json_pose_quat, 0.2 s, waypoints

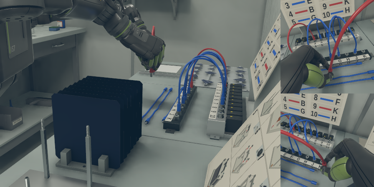R 513 -87 192, 15 47 -87, 95 -30 0, 0, tips 16 36 124, 17 56 125, 6 45 63, -10 43 56, -22 42 51. L 528 119 150, -2 -43 -90, -99 10 -3, 0, tips 15 -37 124, 16 -58 125, 6 -45 62, -10 -43 56, -22 -42 51. Base. Camera 475 -964 391, 1 95 -31, 100 0 2
{"right": {"position": [0.513, -0.087, 0.192], "rotation": [0.153, -0.779, -0.573, -0.206], "gripper": 0.000, "thumb": [0.016, 0.036, 0.124], "index": [0.017, 0.056, 0.125], "middle": [0.006, 0.045, 0.063], "ring": [-0.010, 0.043, 0.056], "little": [-0.022, 0.042, 0.051]}, "left": {"position": [0.528, 0.119, 0.150], "rotation": [0.155, 0.651, -0.726, 0.158], "gripper": 0.000, "thumb": [0.015, -0.037, 0.124], "index": [0.016, -0.058, 0.125], "middle": [0.006, -0.045, 0.062], "ring": [-0.010, -0.043, 0.056], "little": [-0.022, -0.042, 0.051]}, "base": [0.000, 0.000, 0.000]}

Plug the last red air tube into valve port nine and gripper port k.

{"right": {"position": [0.505, -0.080, 0.195], "rotation": [0.115, -0.790, -0.581, -0.157], "thumb": [0.019, 0.052, 0.119], "index": [0.019, 0.040, 0.119], "little": [-0.021, 0.042, 0.051]}, "left": {"position": [0.527, 0.154, 0.129], "rotation": [0.095, 0.644, -0.752, 0.104], "thumb": [0.016, -0.044, 0.121], "index": [0.016, -0.051, 0.122], "ring": [-0.010, -0.044, 0.056], "little": [-0.021, -0.042, 0.052]}}
